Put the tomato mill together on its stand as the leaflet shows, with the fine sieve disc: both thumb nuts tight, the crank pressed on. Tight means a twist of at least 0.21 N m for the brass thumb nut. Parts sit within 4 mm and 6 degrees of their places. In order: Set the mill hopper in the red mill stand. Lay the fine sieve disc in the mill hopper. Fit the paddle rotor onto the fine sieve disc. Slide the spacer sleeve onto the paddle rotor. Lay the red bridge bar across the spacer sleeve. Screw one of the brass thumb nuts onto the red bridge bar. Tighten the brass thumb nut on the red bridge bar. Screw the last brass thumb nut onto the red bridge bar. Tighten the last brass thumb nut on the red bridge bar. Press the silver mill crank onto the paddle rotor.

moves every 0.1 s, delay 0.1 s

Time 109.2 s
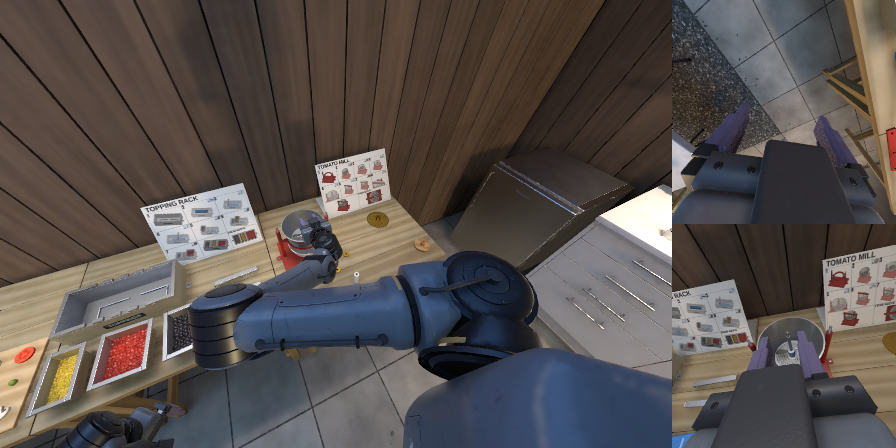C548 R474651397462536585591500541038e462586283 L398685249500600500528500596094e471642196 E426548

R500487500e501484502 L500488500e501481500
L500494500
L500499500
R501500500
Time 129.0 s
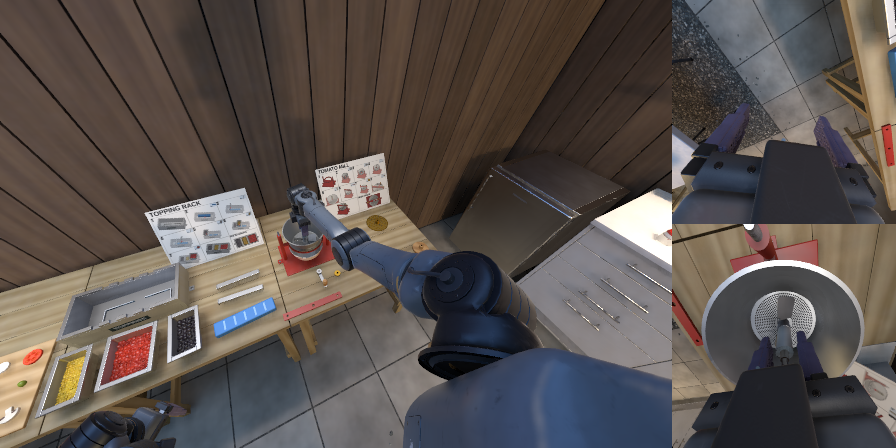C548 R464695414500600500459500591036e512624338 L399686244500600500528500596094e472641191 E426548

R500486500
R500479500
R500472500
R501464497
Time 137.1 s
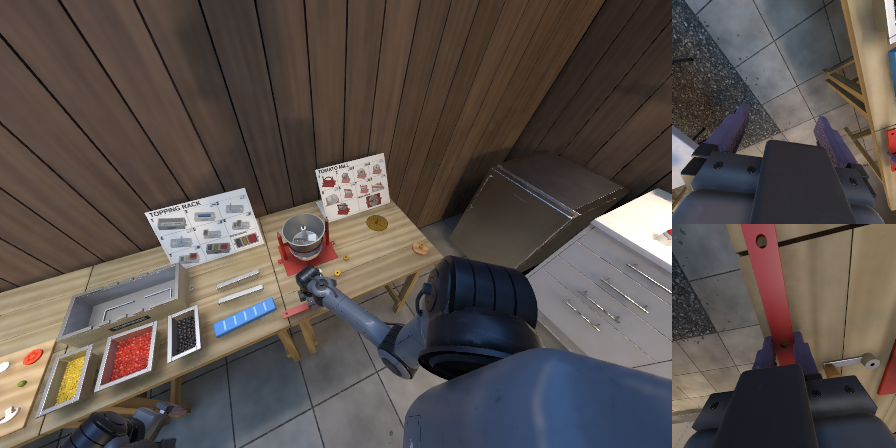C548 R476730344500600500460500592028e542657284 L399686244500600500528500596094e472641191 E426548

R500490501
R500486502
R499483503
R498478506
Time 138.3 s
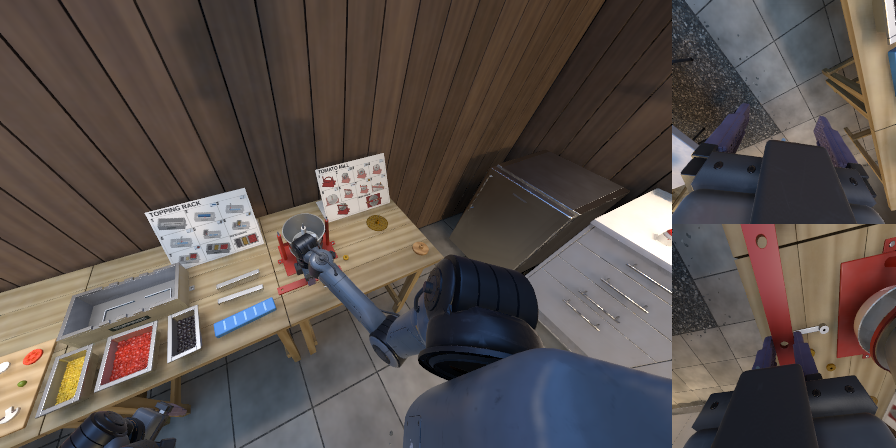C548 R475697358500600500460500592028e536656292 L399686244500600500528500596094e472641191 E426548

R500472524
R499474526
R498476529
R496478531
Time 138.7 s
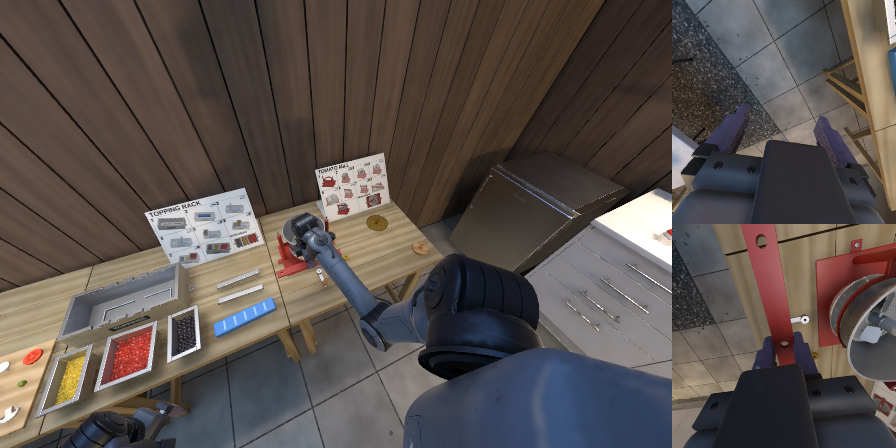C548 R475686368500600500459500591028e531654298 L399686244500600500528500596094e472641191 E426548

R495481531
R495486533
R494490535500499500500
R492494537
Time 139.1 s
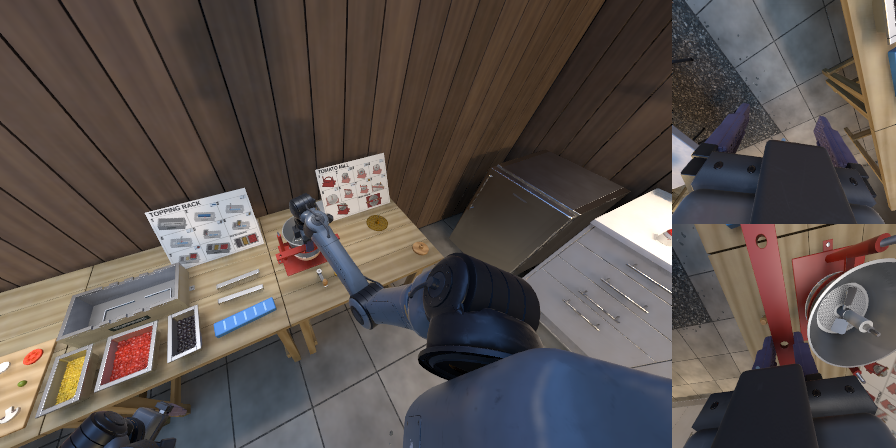C548 R473679383500600499459500591028e524649310 L399686244500600500528500596094e472641191 E426548

R491497537501500500500
R491499536
R490501535
R490502532
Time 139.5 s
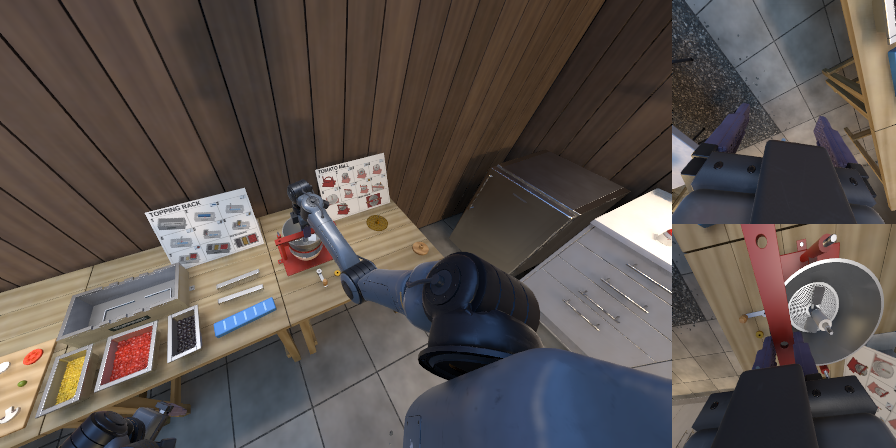C548 R469678399500600500459500591028e518640323 L399686244500600500528500596094e472641191 E426548

R491502527
R492502522
R493502518
R494502513
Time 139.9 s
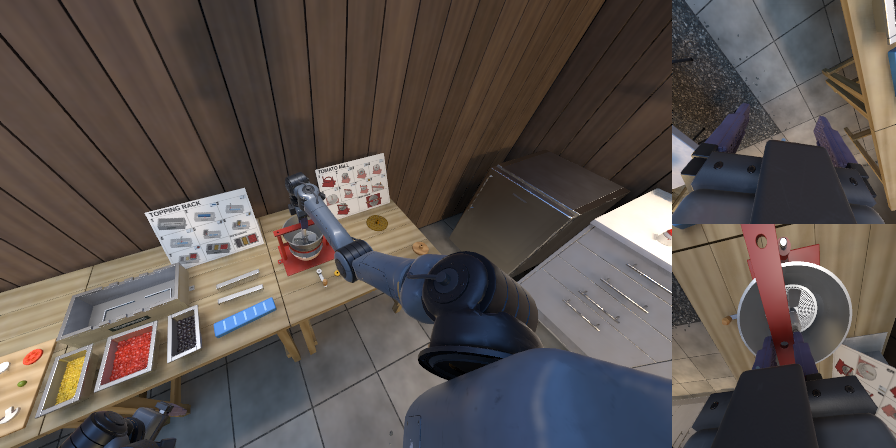C548 R465680410500600500459500591028e514630333 L399686244500600500528500596094e472641191 E426548

R496501509
R498500505
hold
hold
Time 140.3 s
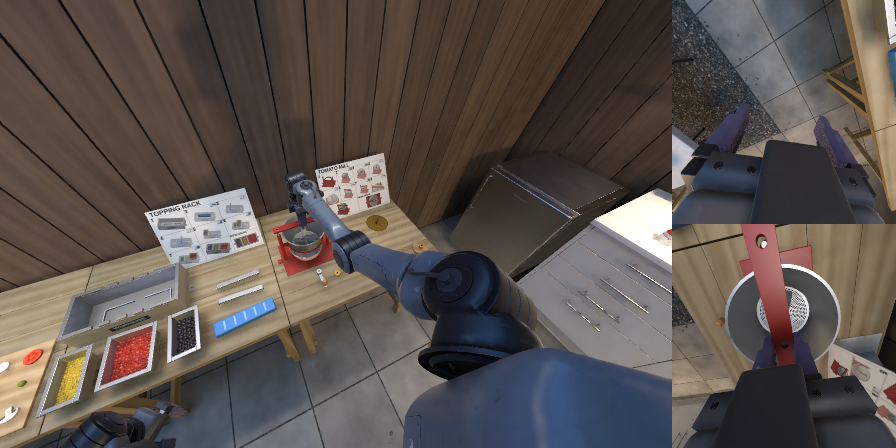C548 R464680414500600500459500591028e512625337 L399686244500600500528500596094e472641191 E426548

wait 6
R500500500
R500501500
R500502500
R500503501
R500503501
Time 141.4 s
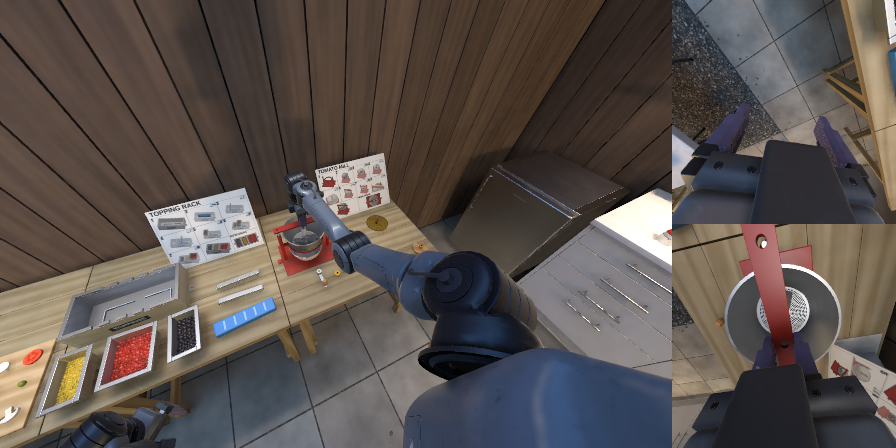C548 R464681414500600500459500591028e512625337 L399686244500600500528500596094e472641191 E426548

R500502501
R500502500
hold
hold
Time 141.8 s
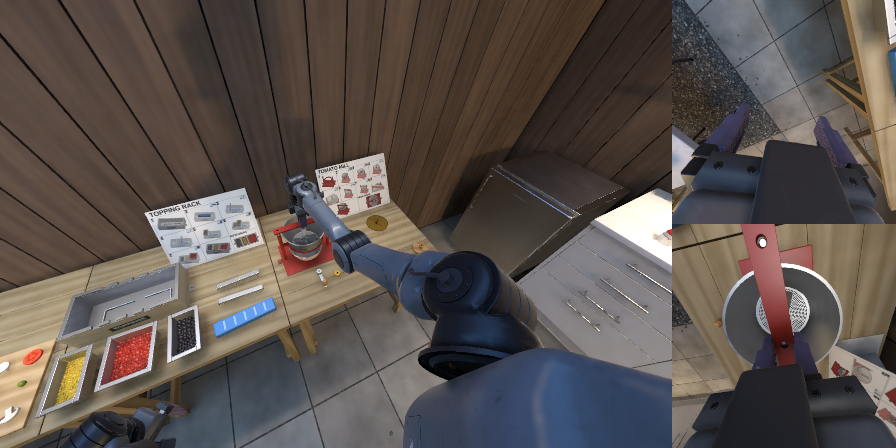C548 R464682414500600500459500591028e512625337 L399686244500600500528500596094e472641191 E426548

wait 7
R501500500
R501501500
R500503500
R500504500
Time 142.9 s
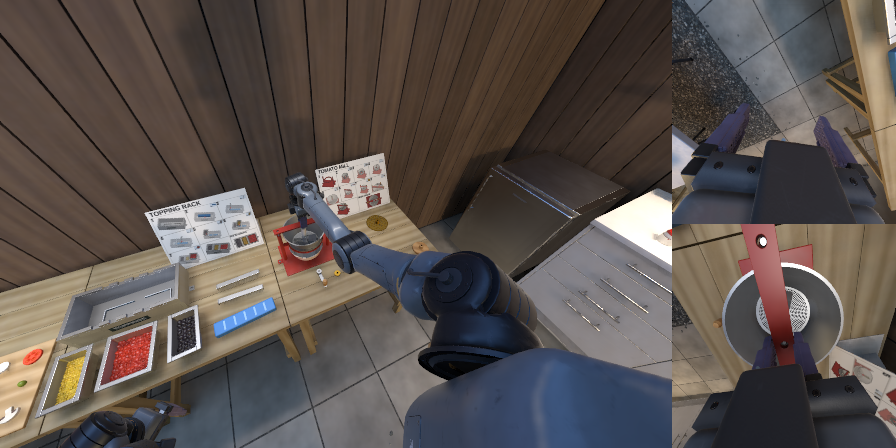C548 R464683414500600500459500591028e512625337 L399686244500600500528500596094e472641191 E426548

R500503500
hold
hold
hold
R500501500
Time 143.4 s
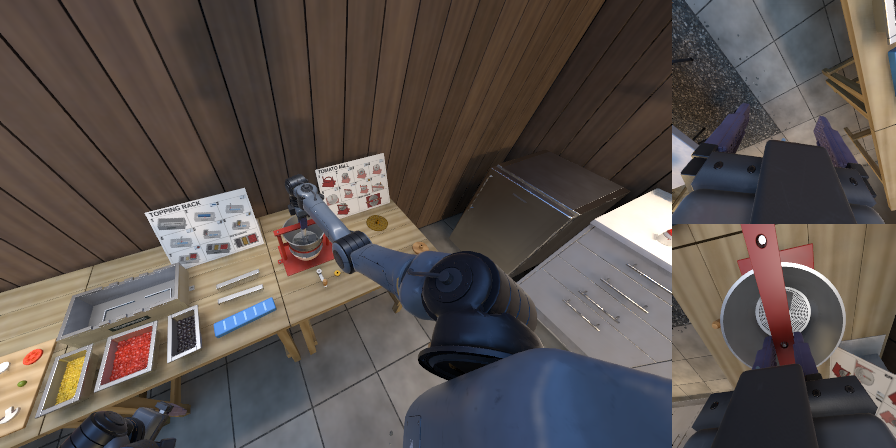C548 R464684414500600500459500591028e512625337 L399686244500600500528500596094e472641191 E426548

R500502500
R500503500
R500503500
R500503500
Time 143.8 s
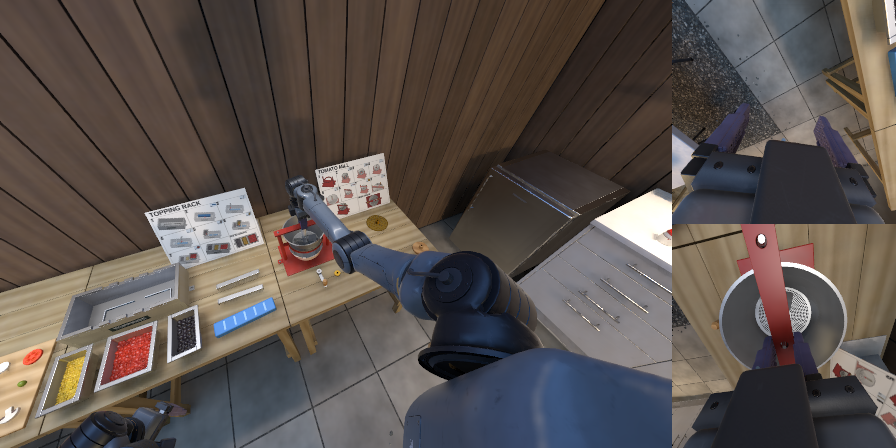C548 R464685414500600500459500591028e512625337 L399686244500600500528500596094e472641191 E426548

R500503500
hold
hold
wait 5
R500501499
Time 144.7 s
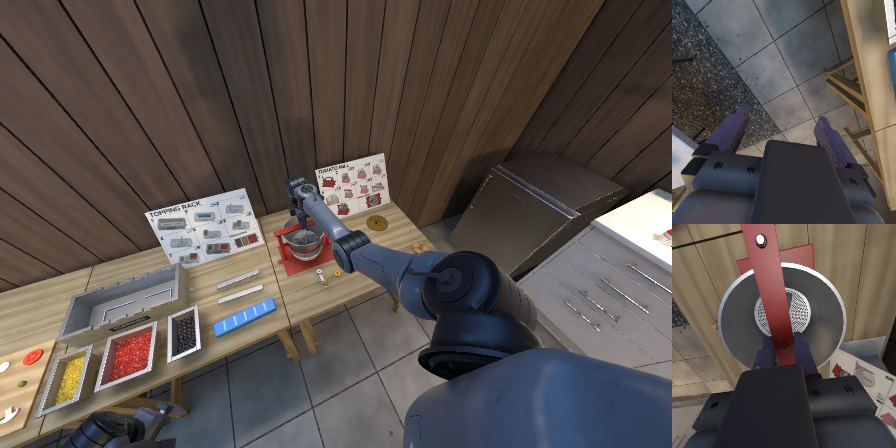C548 R464685414500600500459500591028e512625337 L399686244500600500528500596094e472641191 E426548

R500500499
R500499499
R499498500
R499498500
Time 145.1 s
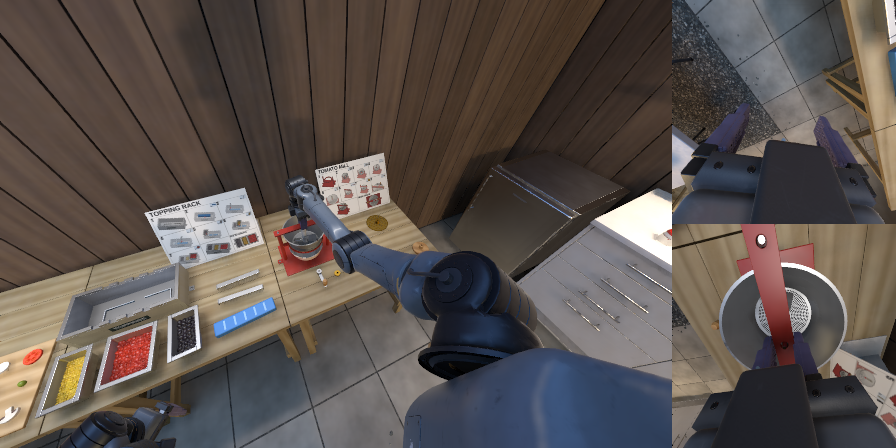C548 R464685414500600500459500591028e512625337 L399686244500600500528500596094e472641191 E426548

hold
hold
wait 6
R500501500
R500502500
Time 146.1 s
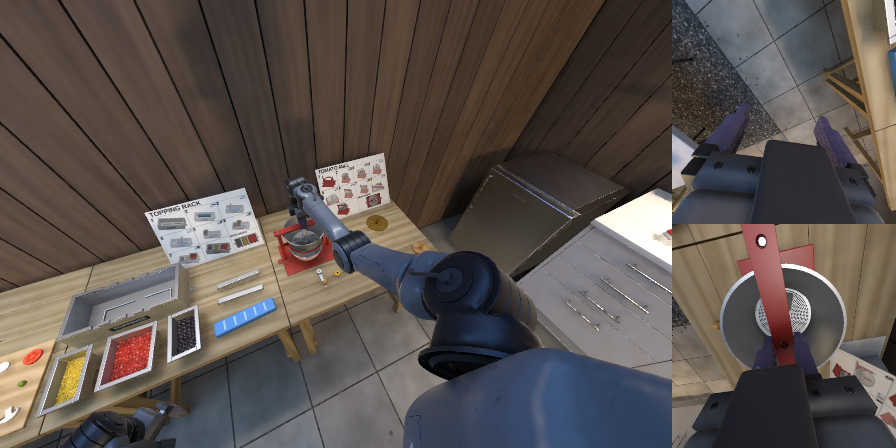C548 R464685414500600500459500591028e512625337 L399686244500600500528500596094e472641191 E426548

R500502500
R500502500
hold
hold
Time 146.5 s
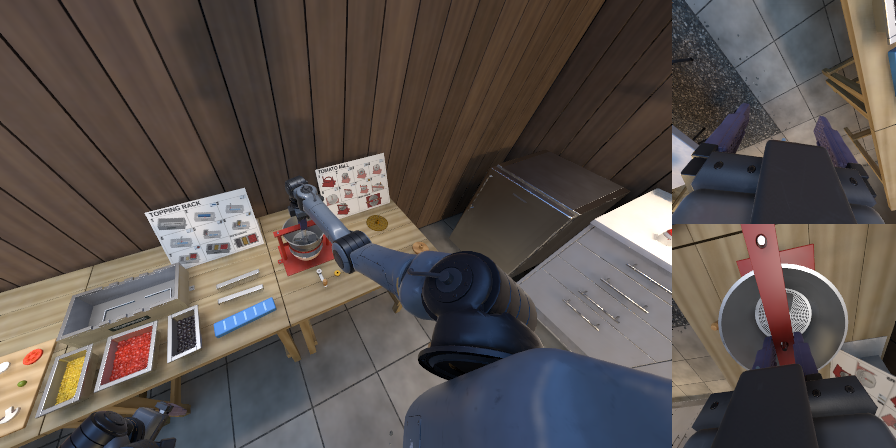C548 R464686414500600500459500591028e512625337 L399686244500600500528500596094e472641191 E426548

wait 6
R500500500
R500501500
R500503500
R500503500
R500503501
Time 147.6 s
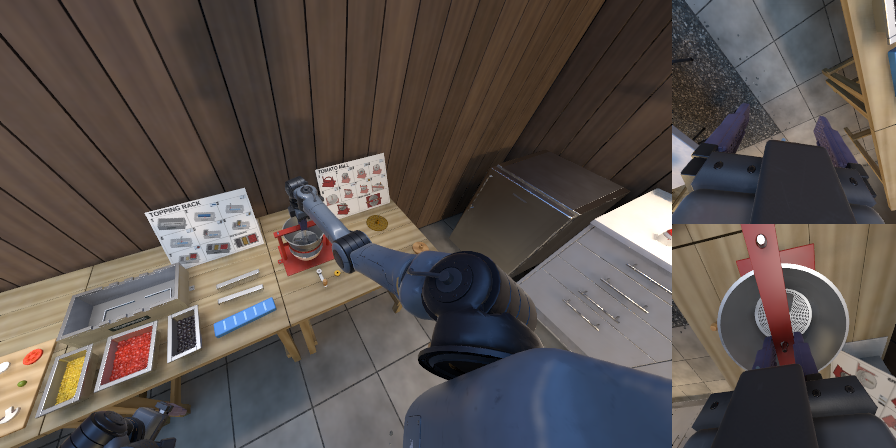C548 R464687414500600500459500591028e512625337 L399686244500600500528500596094e472641191 E426548

R500503501
R500502500
R500502500
hold
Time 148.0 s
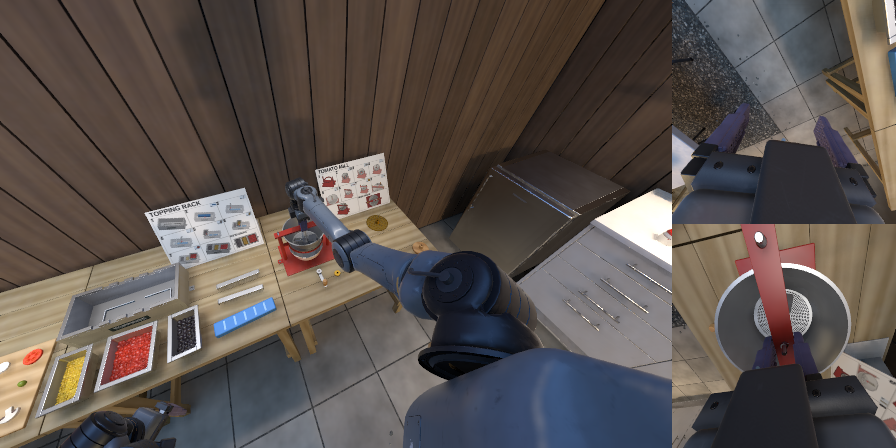C548 R464688414500600500459500591028e512625338 L399686244500600500528500596094e472641191 E426548

hold
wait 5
R501500500
R501499500
hold
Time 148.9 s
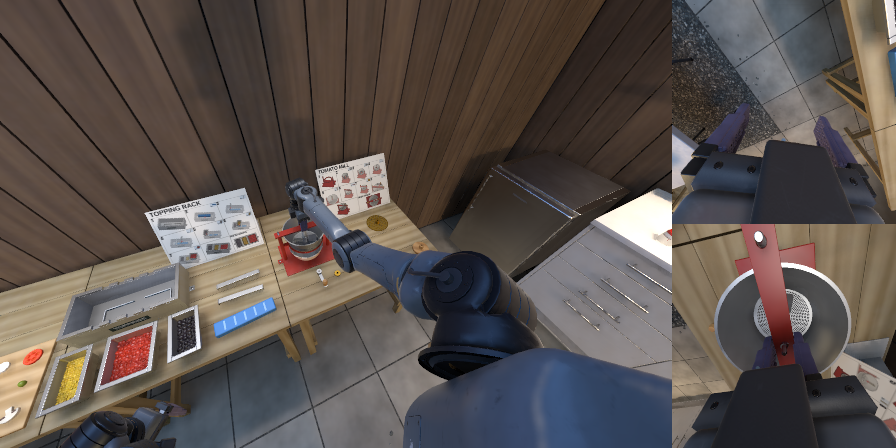C548 R464688414500600500459500591028e512625338 L399686244500600500528500596094e472641191 E426548

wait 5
R500499501
hold
hold
R500499500
R500500500500500500516
R500500500
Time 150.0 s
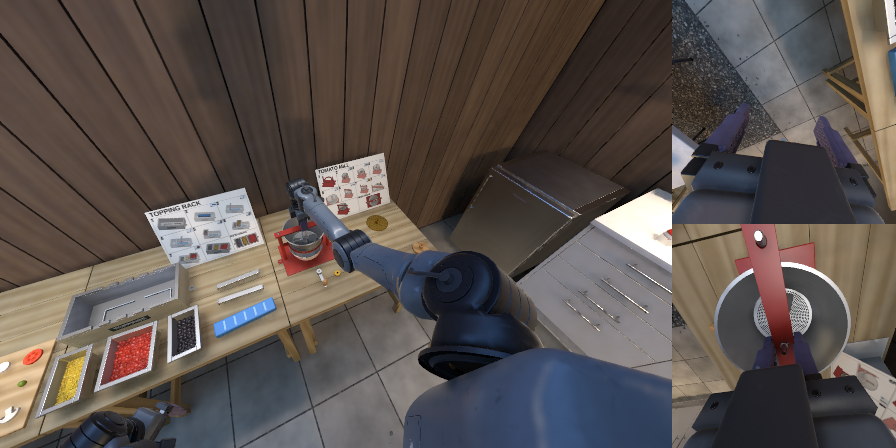C548 R464688414500600500459500591028e512625338 L399686244500600500528500596094e472641191 E426548

hold
hold
hold
hold
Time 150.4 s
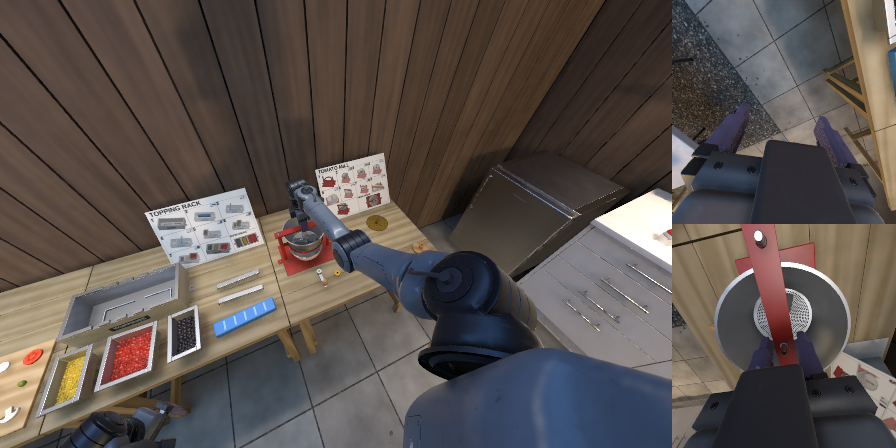C548 R464688414500600500459500591043e512625338 L399686244500600500528500596094e472641191 E426548

hold
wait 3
R500494500
R501487500
R503481500
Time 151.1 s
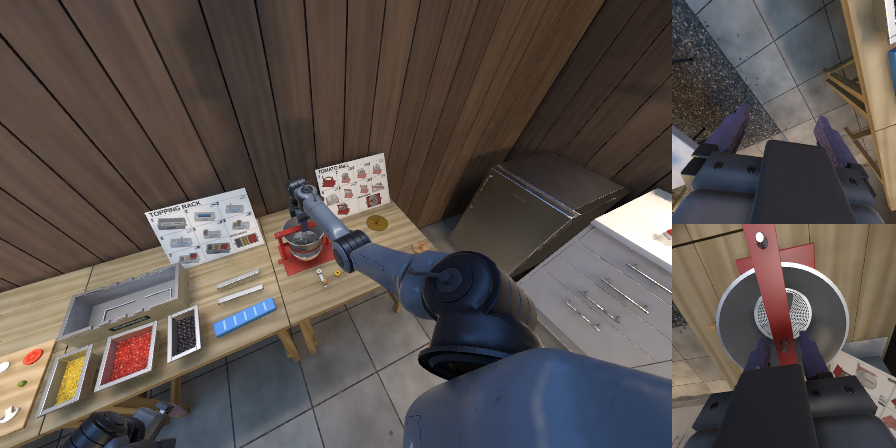C548 R464686414500600500459500591044e512625338 L399686244500600500528500596094e472641191 E426548

R507476498
R517475496
R527477494
R535485492
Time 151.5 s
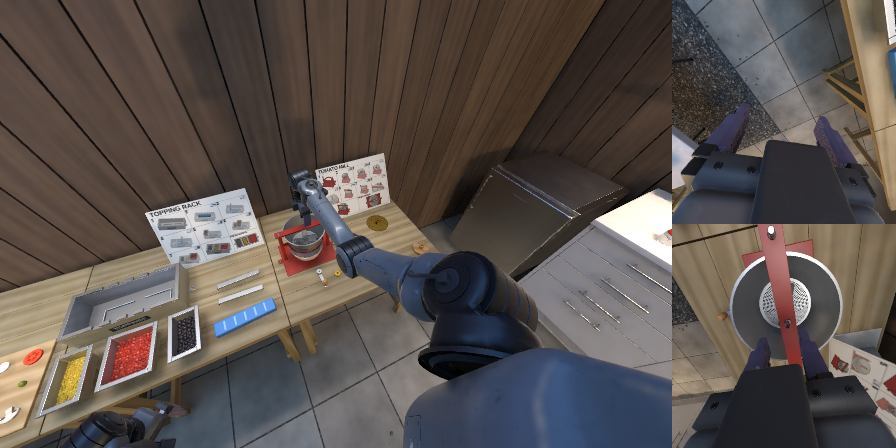C548 R469676413500600501459499591044e514628335 L399686244500600500528500596094e472641191 E426548

R539494492
R541501491
R541504491
R541506492e521516487
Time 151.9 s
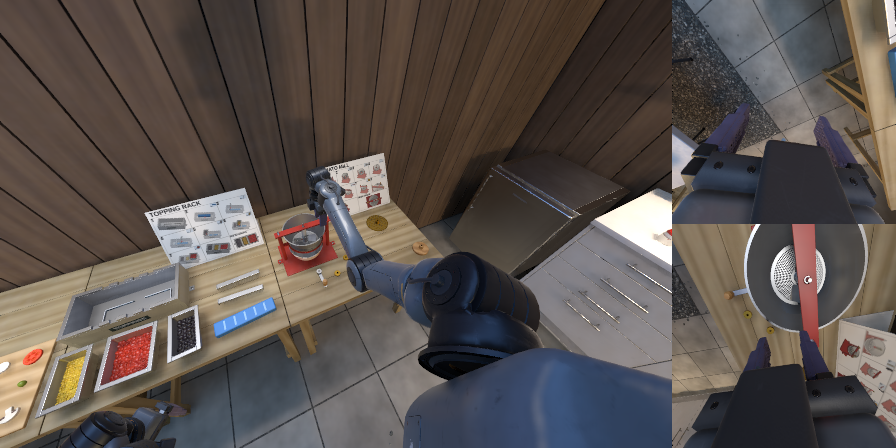C548 R487673409500600501459499591044e522637329 L399686244500600500528500596094e472641191 E426548

R540508493
R537515494
R531522494
R523530495
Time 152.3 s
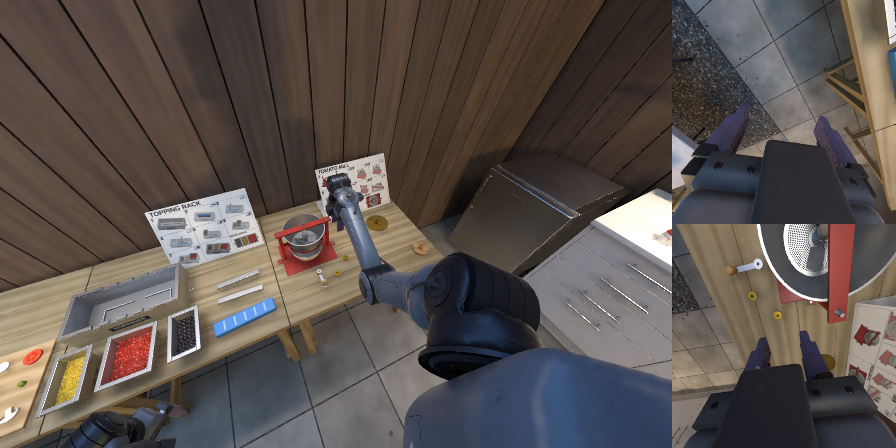C548 R504678406500600500459500591044e530644323 L399686244500600500528500596094e472641191 E426548

R517537497
R511540498500501500500
R507541499
R505541500
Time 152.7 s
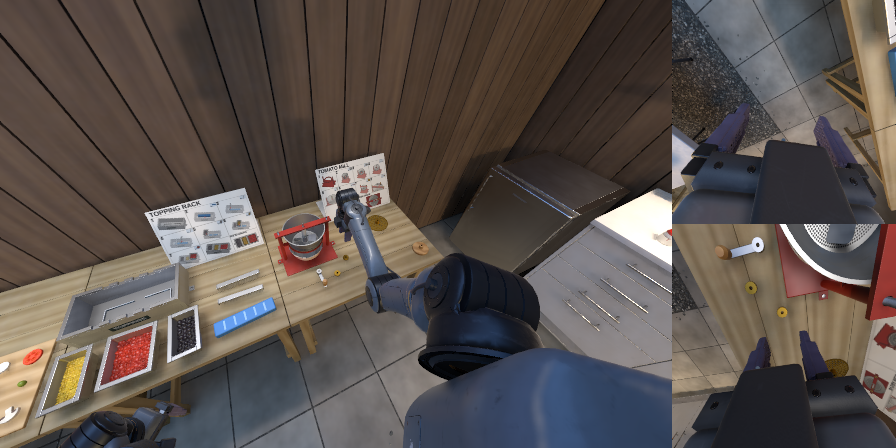C548 R511695405500600500460500591044e535647318 L399686244500600500528500596094e472641191 E426548

R504541500
R503541500
R502540500
R501534500
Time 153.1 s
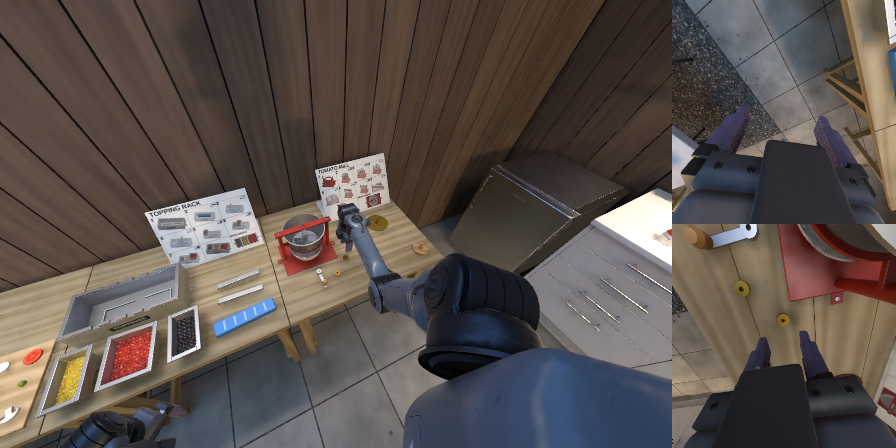C548 R512714405500600500460500591044e537648318 L399686244500600500528500596094e472641191 E426548

R500528500
R500521500
R500514500
R500507500
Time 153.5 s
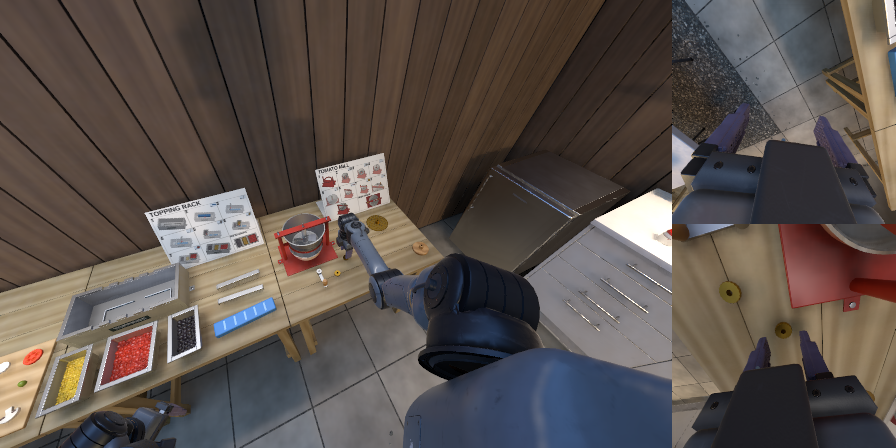C548 R513725405500600500460500591044e537646321 L399686244500600500528500596094e472641191 E426548

hold
hold
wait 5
R500503500500500500503
R500506500
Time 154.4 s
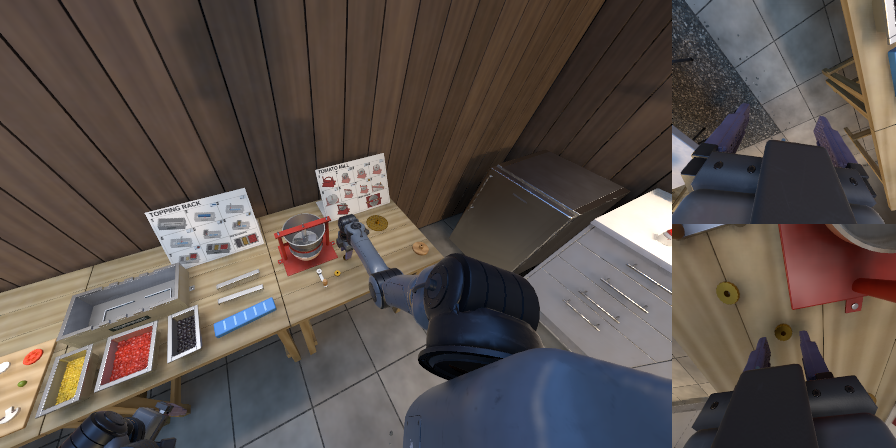C548 R512726405500600500460500591044e537646321 L399686244500600500528500596094e472641191 E426548

R500509500
R500512500500500500495
R500514500
R500513500
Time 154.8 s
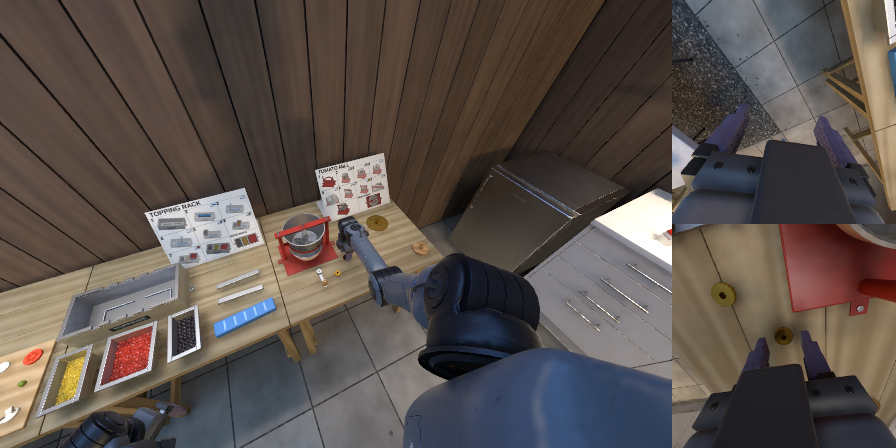C548 R512731405500600500460500591047e537645324 L399686244500600500528500596094e472641191 E426548

R500510500500500500505
R500508500
R500504500
hold
